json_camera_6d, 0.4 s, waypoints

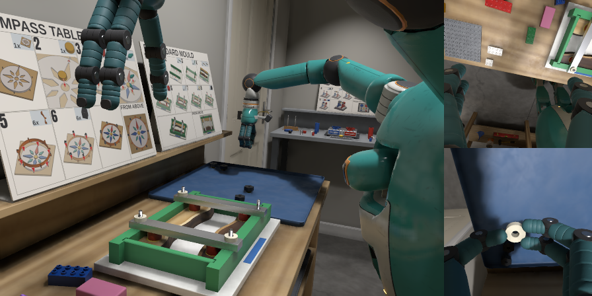R 95 -2 1335, -6 98 19, -37 16 -92, 16, tips 0 -21 130, 12 13 131, -12 10 131. L -94 -62 388, -5 98 19, 20 -18 96, 126, tips 0 75 145, 12 -74 147, -12 -74 147. Base. Camera 1218, 5 -98 -19
{"right": {"position": [0.095, -0.002, 1.335], "rotation": [0.929, 0.121, -0.350, -0.367, 0.158, -0.917], "gripper": 0.016, "thumb": [0.000, -0.021, 0.130], "index": [0.012, 0.013, 0.131], "middle": [-0.012, 0.010, 0.131]}, "left": {"position": [-0.094, -0.062, 0.388], "rotation": [-0.978, -0.090, 0.189, 0.202, -0.177, 0.963], "gripper": 0.126, "thumb": [0.000, 0.075, 0.145], "index": [0.012, -0.074, 0.147], "middle": [-0.012, -0.074, 0.147]}, "base": [0.000, 0.000, 0.000]}

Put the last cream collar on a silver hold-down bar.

{"right": {"position": [0.095, -0.005, 1.258], "rotation": [0.929, 0.114, -0.352, -0.367, 0.158, -0.917], "gripper": 0.000, "thumb": [0.000, -0.016, 0.128], "index": [0.012, 0.009, 0.129], "middle": [-0.012, 0.007, 0.130]}, "left": {"position": [-0.094, -0.060, 0.389], "rotation": [-0.978, -0.088, 0.189, 0.202, -0.177, 0.963], "gripper": 0.126, "thumb": [0.000, 0.075, 0.145], "index": [0.012, -0.074, 0.147], "middle": [-0.012, -0.074, 0.147]}, "base": [0.000, 0.000, 0.000]}
